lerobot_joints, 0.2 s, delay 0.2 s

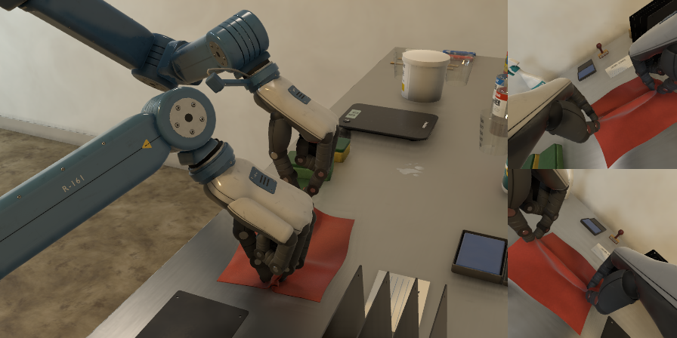R joints 49 10 -61 93 23 -81 48, 741 139 19, -2 5 -100, 96 29 0, 0, tips 19 56 174, 24 76 176, 9 64 89, -15 61 79, -31 59 72. L joints 26 47 -27 117 32 -83 45, 708 323 57, 1 -5 -100, -99 -12 -1, 0, tips 21 -57 175, 24 -76 176, 9 -64 89, -14 -61 79, -31 -60 72. Torso joints 460. Camera 1021 -496 530, -40 80 -44, 90 44 -1
{"right_j1.pos": 48.9, "right_j2.pos": 9.6, "right_j3.pos": -60.6, "right_j4.pos": 93.4, "right_j5.pos": 22.7, "right_j6.pos": -81.1, "right_j7.pos": 47.9, "right_grip.pos": 0, "right_thumb_x.pos": 18.8, "right_thumb_y.pos": 56.2, "right_thumb_z.pos": 173.8, "right_index_x.pos": 23.6, "right_index_y.pos": 75.6, "right_index_z.pos": 175.6, "right_middle_x.pos": 9.1, "right_middle_y.pos": 63.7, "right_middle_z.pos": 89.3, "right_ring_x.pos": -14.6, "right_ring_y.pos": 61.0, "right_ring_z.pos": 79.3, "right_little_x.pos": -31.3, "right_little_y.pos": 59.1, "right_little_z.pos": 72.4, "left_j1.pos": 25.9, "left_j2.pos": 46.7, "left_j3.pos": -26.7, "left_j4.pos": 117.1, "left_j5.pos": 31.9, "left_j6.pos": -82.9, "left_j7.pos": 45.1, "left_grip.pos": 0, "left_thumb_x.pos": 21.3, "left_thumb_y.pos": -57.2, "left_thumb_z.pos": 175.0, "left_index_x.pos": 23.7, "left_index_y.pos": -76.1, "left_index_z.pos": 176.4, "left_middle_x.pos": 9.4, "left_middle_y.pos": -63.6, "left_middle_z.pos": 88.7, "left_ring_x.pos": -14.2, "left_ring_y.pos": -61.0, "left_ring_z.pos": 79.2, "left_little_x.pos": -31.3, "left_little_y.pos": -59.6, "left_little_z.pos": 71.9, "t1.pos": 459.7}

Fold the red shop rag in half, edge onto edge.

{"right_j1.pos": 49.9, "right_j2.pos": 9.7, "right_j3.pos": -59.6, "right_j4.pos": 95.1, "right_j5.pos": 23.7, "right_j6.pos": -83.3, "right_j7.pos": 47.6, "right_grip.pos": 0, "right_thumb_x.pos": 25.8, "right_thumb_y.pos": 87.3, "right_thumb_z.pos": 160.8, "right_index_x.pos": 29.5, "right_index_y.pos": 47.2, "right_index_z.pos": 161.9, "right_middle_x.pos": 9.0, "right_middle_y.pos": 63.6, "right_middle_z.pos": 89.5, "right_ring_x.pos": -15.0, "right_ring_y.pos": 61.4, "right_ring_z.pos": 78.7, "right_little_x.pos": -30.4, "right_little_y.pos": 58.5, "right_little_z.pos": 73.2, "left_j1.pos": 25.8, "left_j2.pos": 46.8, "left_j3.pos": -26.6, "left_j4.pos": 117.3, "left_j5.pos": 31.9, "left_j6.pos": -82.9, "left_j7.pos": 45.2, "left_grip.pos": 0, "left_thumb_x.pos": 25.6, "left_thumb_y.pos": -89.8, "left_thumb_z.pos": 160.3, "left_index_x.pos": 29.5, "left_index_y.pos": -45.2, "left_index_z.pos": 161.0, "left_middle_x.pos": 9.3, "left_middle_y.pos": -63.0, "left_middle_z.pos": 89.5, "left_ring_x.pos": -14.7, "left_ring_y.pos": -61.1, "left_ring_z.pos": 79.2, "left_little_x.pos": -30.6, "left_little_y.pos": -59.2, "left_little_z.pos": 72.4, "t1.pos": 459.6}
